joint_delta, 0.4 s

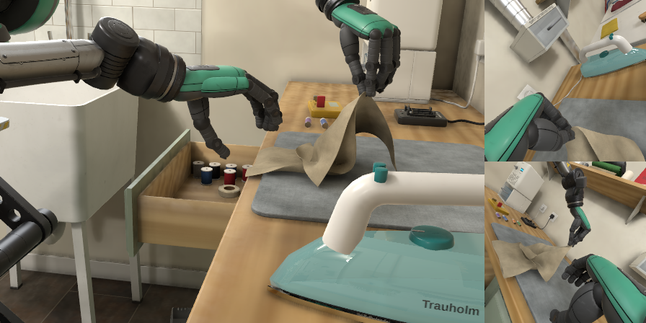R joints 78 53 -84 125 -159 39 -119, 508 -11 280, 40 30 -87, 69 53 50, 54, tips 15 12 125, 21 80 125, 4 81 125, -12 82 122, -28 84 109. L joints 117 34 -119 68 -47 35 151, 682 121 333, 15 -13 -98, -69 69 -20, 0, tips 17 -41 125, 16 -53 126, 5 -43 124, -13 -47 122, -28 -49 109. Torso joints 245. Camera 607 -720 471, -13 94 -31, 99 15 3

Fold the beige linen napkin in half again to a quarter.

R135391819457441463277494t500504500i500498500m500497500r500497500l500497500 L504488496486500502513501t500475489i504518494m500502498r500499500
